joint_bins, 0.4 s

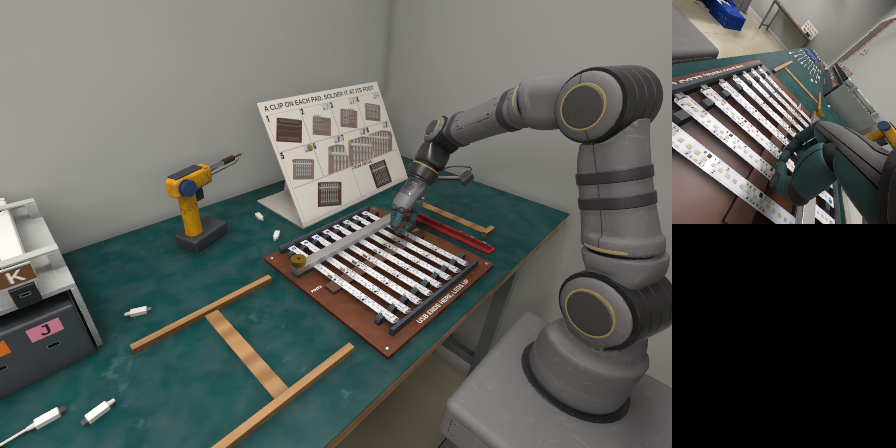R joints 20 18 0 102 37 74 -119, 431 -28 33, 0 0 -100, 9 100 0, 0, tips 15 33 90, 16 45 91, 5 38 54. Torso joints 378. Base. Camera 58 531 450, 62 -59 -52, -68 -73 2

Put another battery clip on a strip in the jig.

111 131 135 131 133 110 141 0 128 128 128 128 128 128 128 128 128 128 128 128 128
